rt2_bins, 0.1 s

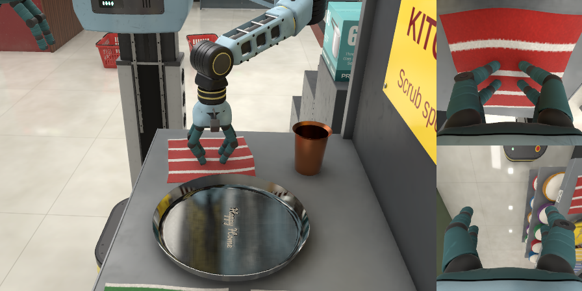R 422 -160 260, 0 0 -100, 0 100 0, 112, tips 19 -66 131, 19 66 131, -19 66 131, -19 -66 131. L 448 250 16, 0 0 -100, 14 -99 0, 28, tips 19 22 131, 19 -22 131, -19 -22 131, -19 22 131. Camera 1264 315 507, -87 -5 -50, -6 100 0

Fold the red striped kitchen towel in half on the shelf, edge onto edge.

0 128 128 128 128 128 128 0 128 128 128 128 128 128 128 128 128 128 128 128 128 128 127 128 128 128 191 128 128 128 128 128 128 128 128 128 128 128 128
